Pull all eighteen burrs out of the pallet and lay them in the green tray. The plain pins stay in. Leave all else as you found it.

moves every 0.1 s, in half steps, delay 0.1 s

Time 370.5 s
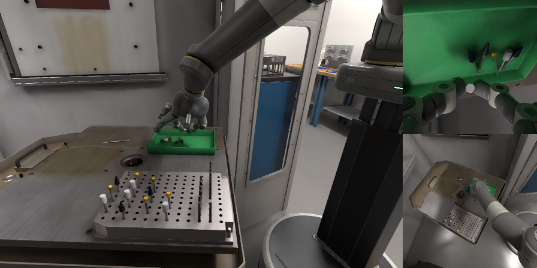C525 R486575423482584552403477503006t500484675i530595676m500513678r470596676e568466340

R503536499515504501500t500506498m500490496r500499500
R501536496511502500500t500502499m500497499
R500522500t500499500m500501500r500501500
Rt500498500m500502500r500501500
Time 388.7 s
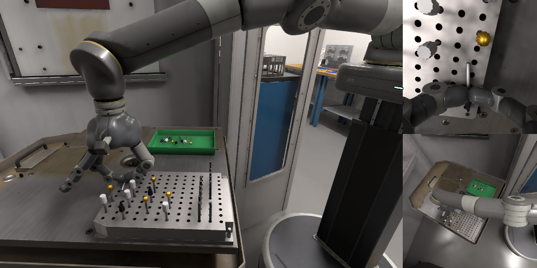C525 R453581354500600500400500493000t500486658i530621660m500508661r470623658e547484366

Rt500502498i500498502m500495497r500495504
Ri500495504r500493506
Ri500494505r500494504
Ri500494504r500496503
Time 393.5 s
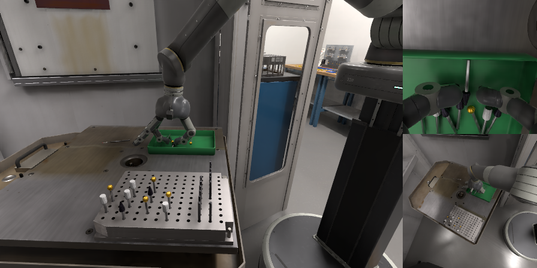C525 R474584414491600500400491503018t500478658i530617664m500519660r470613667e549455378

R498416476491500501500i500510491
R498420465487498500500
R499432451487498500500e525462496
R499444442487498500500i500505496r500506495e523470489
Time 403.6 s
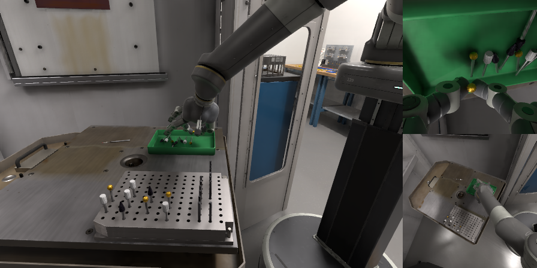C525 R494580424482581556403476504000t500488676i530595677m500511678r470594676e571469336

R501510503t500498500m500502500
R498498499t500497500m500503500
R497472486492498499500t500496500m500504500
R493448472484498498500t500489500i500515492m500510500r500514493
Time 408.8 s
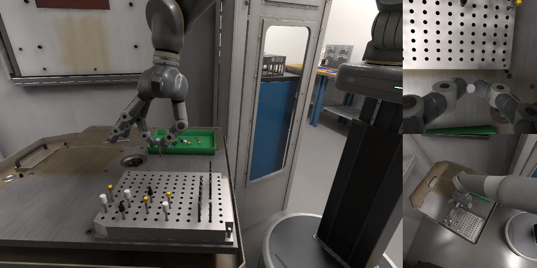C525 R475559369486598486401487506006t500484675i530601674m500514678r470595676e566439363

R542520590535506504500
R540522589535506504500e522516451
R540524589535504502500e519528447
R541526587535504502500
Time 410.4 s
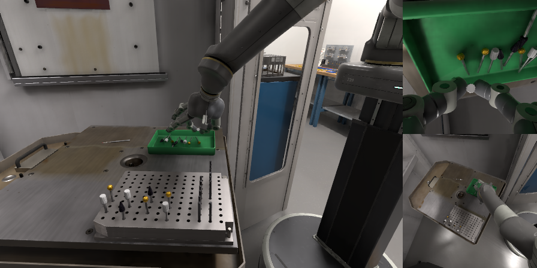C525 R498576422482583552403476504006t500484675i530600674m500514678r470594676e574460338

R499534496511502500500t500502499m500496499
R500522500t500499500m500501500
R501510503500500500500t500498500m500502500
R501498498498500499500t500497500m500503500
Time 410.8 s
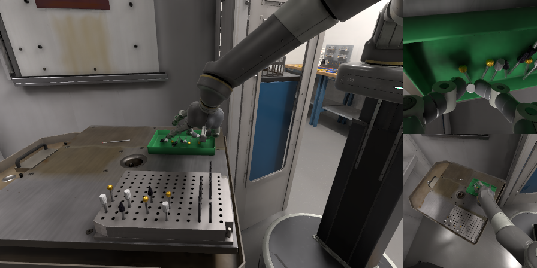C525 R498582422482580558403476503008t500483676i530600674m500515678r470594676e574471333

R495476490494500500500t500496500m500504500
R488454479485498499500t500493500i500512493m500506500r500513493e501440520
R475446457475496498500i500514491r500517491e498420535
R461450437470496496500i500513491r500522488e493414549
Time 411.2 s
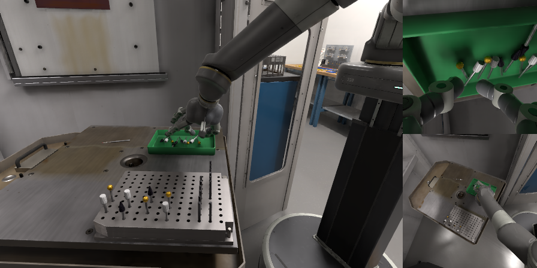C525 R496577420482583553403477504016t500479676i530602673m500519678r470596675e575464335

R452456426467494497500i500506495r500515491e489426554
R452464421467494497500i500514488r500512491e487438555
R453472419465496496500r500507494e482452555
R451476417465496496500r500508493
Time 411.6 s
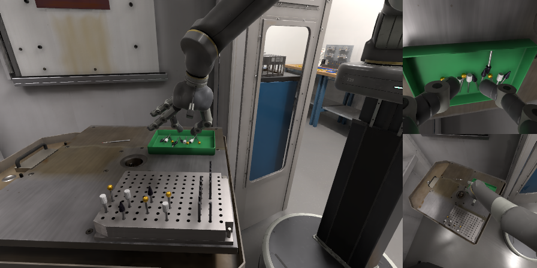C525 R487568404483593532402480505023t500475676i530611668m500522678r470618663e573448345

R451482417465494496500r500505496
R451486417465494498500i500508493r500503497
R451488417465494498500i500505496
R451490417465494498500i500505496
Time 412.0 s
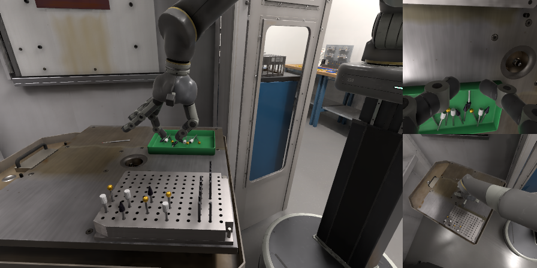C525 R477563385484598507401484505023t500475676i530620661m500522678r470623658e568443356

R451494417465496498500r500501499
R449498416465496496500e459528536
R449502416463494495500e457538536
R449506416463494497500
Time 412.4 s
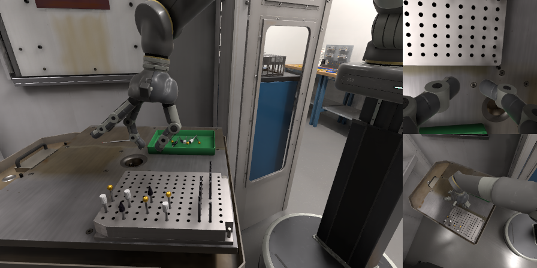C525 R466561366487598483401488505023t500475676i530623658m500522678r470624657e560446364

R451510417465496498500
R455512418467496499500
R465514432472496501500
R474512454478498501500
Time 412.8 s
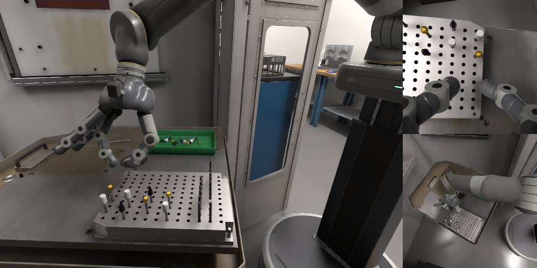C525 R456562347491591459400492503023t500475676i530623658m500522678r470624657e551457372

R487508478487500500500
hold
hold
hold
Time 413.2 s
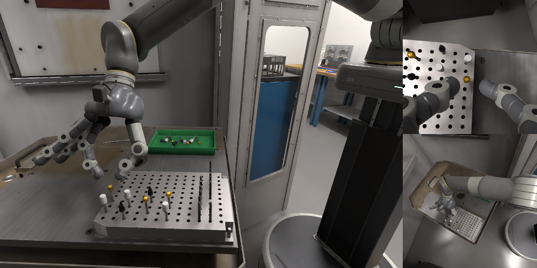C525 R452564341492586450400492503023t500475676i530623658m500522678r470624657e548463375

R501520492
R500538483t500505500m500495500
R501542485
R499530491t500505500m500495500
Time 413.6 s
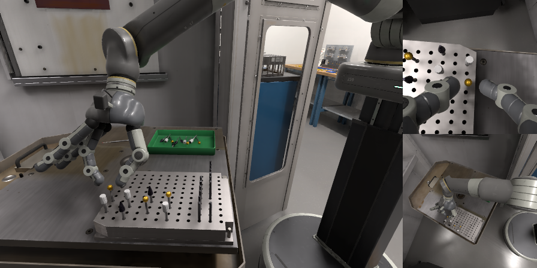C525 R452568339492586450400493503022t500476676i530623658m500522678r470624657e547466374

R501520498t500505500m500494500
R500512500t500505500m500495500
Rt500505500m500494500
R500502500t500505500m500494500
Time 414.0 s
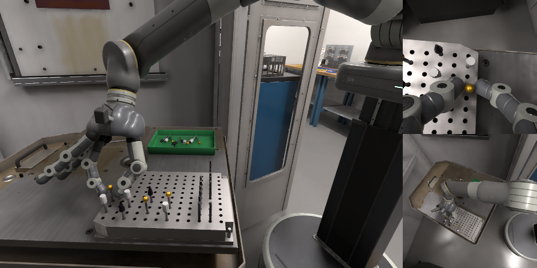C525 R452573338492586450400492503009t500482676i530623658m500515678r470624657e546469374

Rt500505500m500494500
Rt500505500m500495500
R501488498t500502499i500501499m500495498
R501470498t500505497i500498501m500490495r500495504
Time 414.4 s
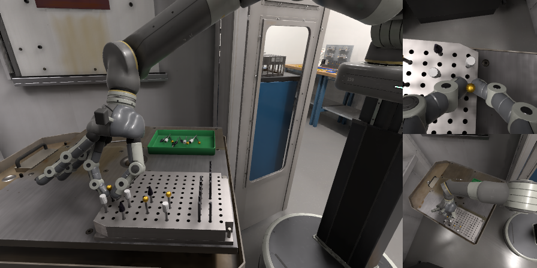C525 R452573338492586450400492503001t500486676i530623658m500511679r470624657e546469374

R503436499506500500500t500509496i500494505m500484492r500493506
R503416499511500500500t500509496i500492507m500486493r500493506e523454476
R501438496t500510496i500493505m500485493r500492506
R501480498503500499500i500494504r500492506
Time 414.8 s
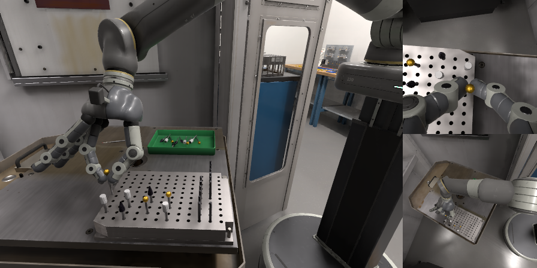C525 R452561338491588453400492503000t500486676i530615665m500509678r470619662e549462372

Ri500495503r500492506
Rt500507497i500493504m500490496r500492505
R503498503502500501500t500505498i500494504m500494497r500492505
R506496524510502501500i500495503
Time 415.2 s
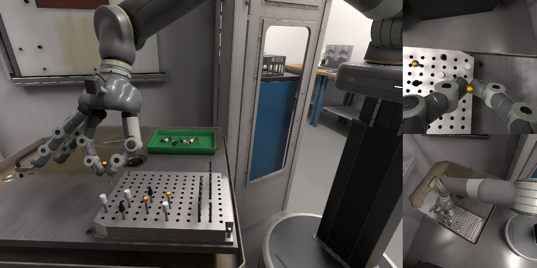C525 R452559338492589454400492503000t500486676i530608670m500509678r470610669e550461371

R508494548518502502500m500493497r500495503
R515496571526504503500i500499500m500492497
R518500587535506504500t500506498i500499500m500490496r500496502
R517508593539506503500t500507497i500497501m500489495r500496502
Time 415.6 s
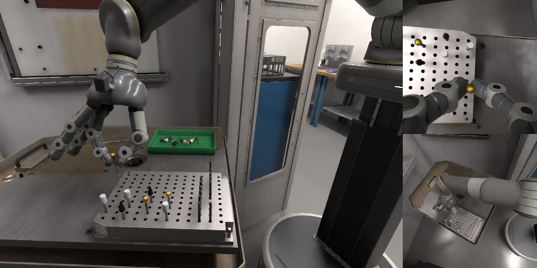C525 R454558348489593466401490504000t500486676i530603673m500510678r470603673e553456368

R517516593539506503500t500508497i500495503m500487495r500496502
R519522594539506503500t500509496i500494503m500486494r500496502
R521520595539506503500t500510496i500494502m500485493r500496502e521512454
R519522594539506503500i500497501
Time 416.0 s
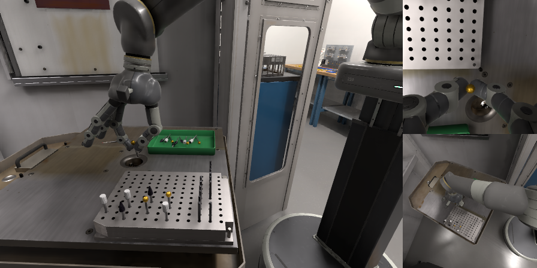C525 R458562369485599494401486505000t500487676i530599675m500509678r470599675e558452362

R516526591541506504500i500498501r500497501
R513528589541506504500
R515532588541506504500
R515534588539506503500
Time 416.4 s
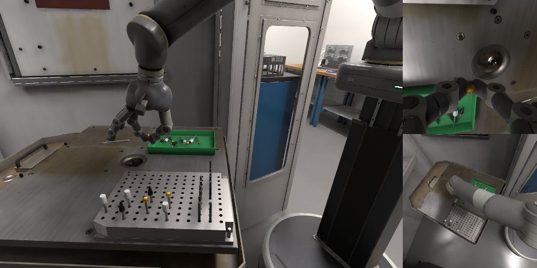C525 R462567390483596522402481505000t500487676i530595676m500509678r470595676e561458353

R516536586537506505500
R513532571532504505500
R509526546525502502500
R505514523
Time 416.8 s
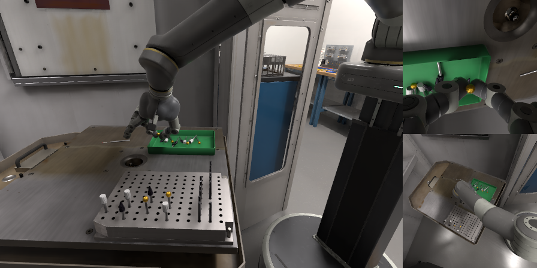C525 R465574408482586547403477504000t500487676i530595676m500509678r470594676e561471346

Rt500508497m500487495
R499500502502500501500t500505498m500492497
Rt500504498i500503499m500493497r500503499
R501504498502500501500i500505498r500505498
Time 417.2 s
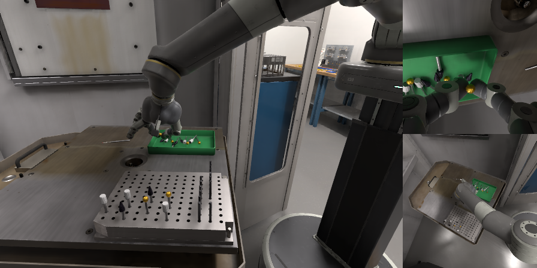C525 R466576411481584552403477503000t500487676i530595676m500510678r470594676e562475344

R502520501508502501500i500505497r500506497
R502534501513504500500t500503499i500503498m500494498r500503498
R501532498509504499500t500501500i500499500m500498500r500499500
R500520500t500499500i500497502m500501500r500496502
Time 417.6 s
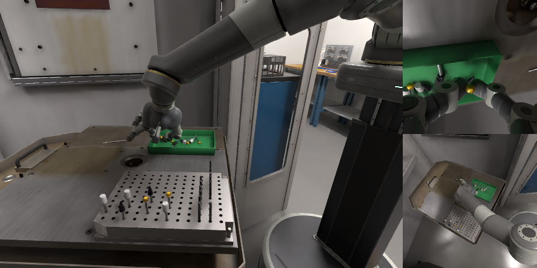C525 R466579411482581555403476503000t500486676i530599674m500510678r470599674e562481342

R501508503t500498500m500502500r500497502
R500500500t500497500m500503500e503504497
R499474491492498499500t500496500m500504500e504470501
R500450481484496498500t500490500i500513492m500511500r500513493
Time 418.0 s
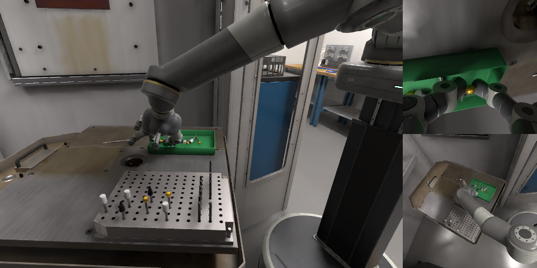C525 R466582411483580558403476504004t500484676i530597676m500512679r470597676e562485342

R505440462473496499500t500492500i500517490r500517490
R510444444465496496500i500516490r500516490
R509452429463494495500i500516489r500515489
R511462423462494495500i500512490r500513490
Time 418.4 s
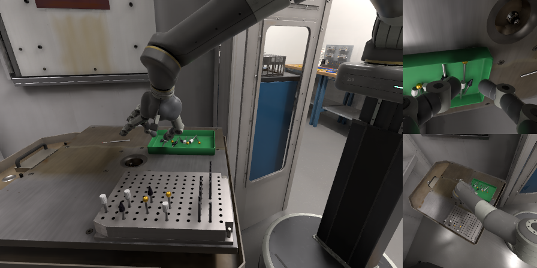C525 R467571403482589541402478505022t500476676i530611667m500522679r470611668e563466346

R510470419462494495500i500509492r500510492
R510476419462494495500i500505496m500500499
R509482416462494495500e502456537
R508486414461496497500r500501499
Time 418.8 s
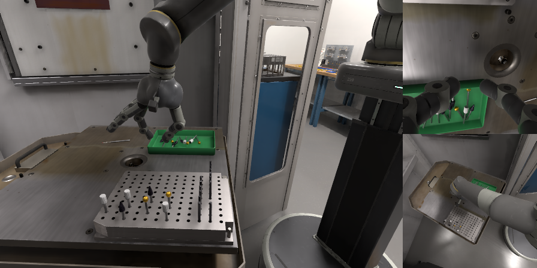C525 R469564385484598514402483505024t500475676i530623658m500523679r470623658e565449354

R508492414461496497500
R507496415462494495500
R509502416462494495500
R510506414461494497500
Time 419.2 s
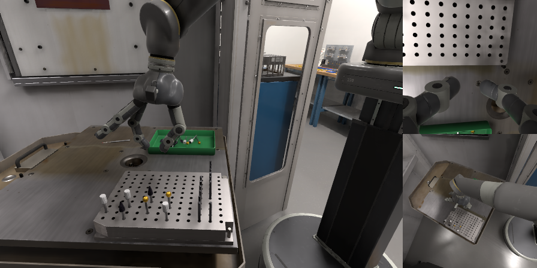C525 R471562365486598486401487505024t500475676i530625657m500523678r470624657e564443362

R510510414461494497500
R508512420463494497500
R503516437469496497500e477518524
R501514456477498498500e480520514
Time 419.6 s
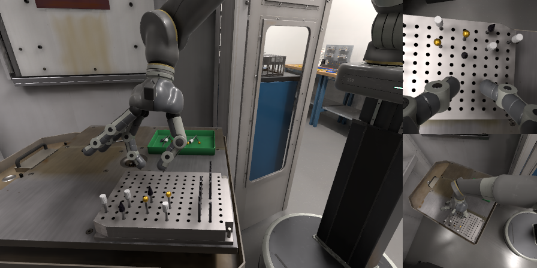C525 R473563346490591460401490503024t500475676i530624657m500523678r470624657e560443369

R502510477486498497500
R500504494
hold
hold
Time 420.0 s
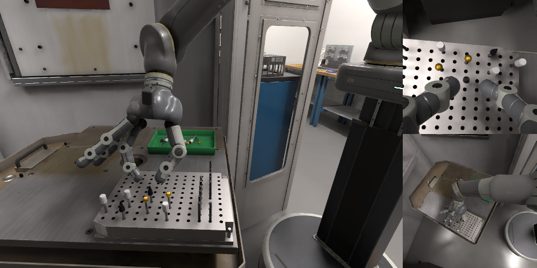C525 R473565340492586450400492503024t500475676i530624657m500523678r470624657e557446371

R503522492
R502542488t500505500m500496500
R502546488
R501534490t500506500m500496500
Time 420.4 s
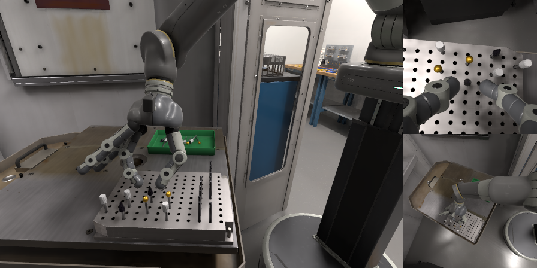C525 R473569338492586450400493503023t500476676i530624657m500522678r470624657e556449370

R501522496t500506500m500496500
R501512498t500505500m500496500
Rt500505500m500496500
R502502501t500505500m500495500
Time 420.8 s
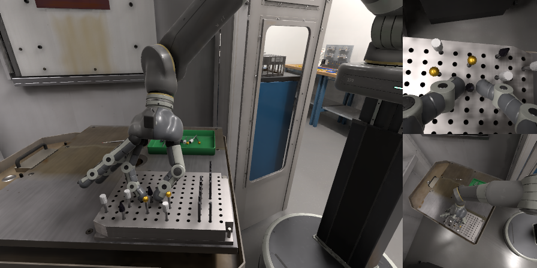C525 R473575337492586450400493503011t500483676i530624657m500517678r470624657e554452370

Rt500505500m500495500
R500498500t500501499m500498499
R498486499t500505498i500498501m500493497r500497502
R498468499502500501500i500494505r500493506
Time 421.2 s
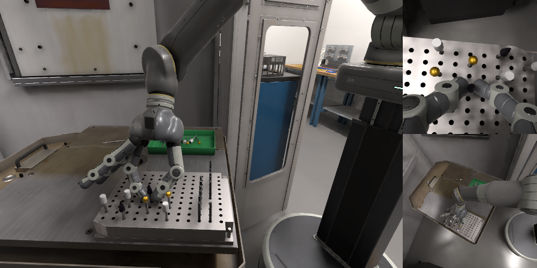C525 R474575337492586450400493503003t500487676i530624657m500513678r470624657e554452370

R500436500506502500500i500493506r500492506
R498418499511502500500i500492506r500492506
R499442497t500504498i500492506r500492506
R500480500t500505498i500492506m500493498r500492505
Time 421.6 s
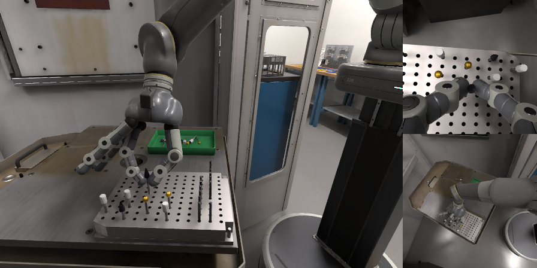C525 R473563337491588453400492504001t500488675i530618663m500512677r470616663e559444368

Rt500506498i500492505m500491497r500492505
Rt500503499i500492505m500495498r500492505
R501498503502500501500r500494504
R498498523510500501500i500494503r500495503
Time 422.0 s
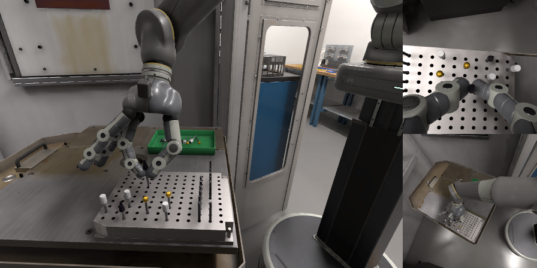C525 R473560337492589454400492503001t500488675i530607670m500512677r470607669e560443368

R498496548518502502500e513494481
R499496574526504503500
R499500591535506504500t500504499m500494498r500499501
R497506597539506503500t500505498i500498501m500493497r500497502
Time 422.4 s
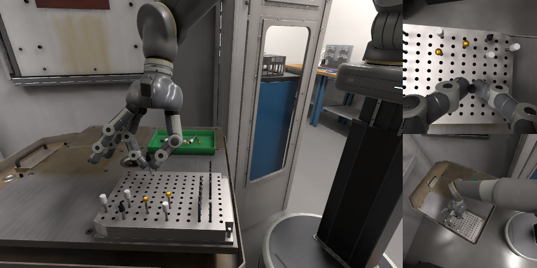C525 R473560347489593466401490504001t500488675i530602673m500512677r470603672e563442365

R497512597539506503500t500506498i500496502m500491497r500495503
R496516594539506503500t500507497i500495503m500490496r500494503
R498518595539506503500i500495502m500488496
R498522595538506505500t500508497m500487495r500497501e506540453
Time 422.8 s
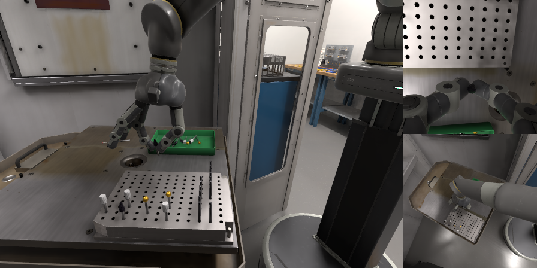C525 R472562366486599490401487505000t500488675i530600674m500512677r470599674e565443359

R495524596540506506500i500498501r500498501e502550452
R498528595541506504500t500509496i500499501e499558455
R499532597539506503500e496568458
R495536596538506505500e493580461
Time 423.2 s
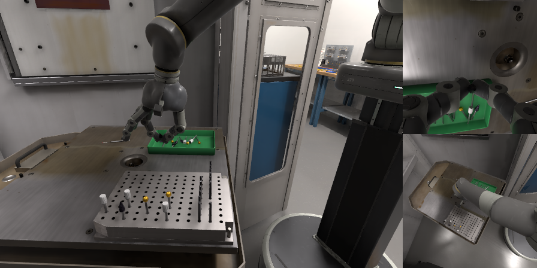C525 R471568391483596522402481505000t500489675i530596676m500512677r470595676e565453351

R493538591538506505500
R495534573533504503500
R497526550522502504500
R499514527512502502500
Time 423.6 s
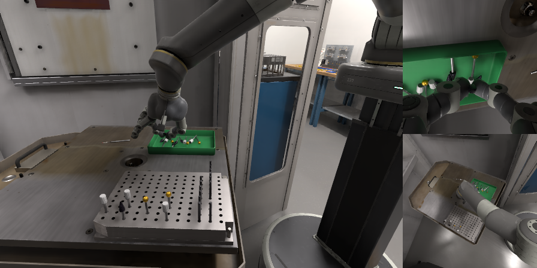C525 R470575410482586547403478504000t500489675i530595676m500512677r470595676e563469344

Rt500507497m500489495r500499500
R502502501502500501500t500504499m500493498
Rt500503499i500503499m500495498r500502499
R500502500502500501500i500505498r500505498
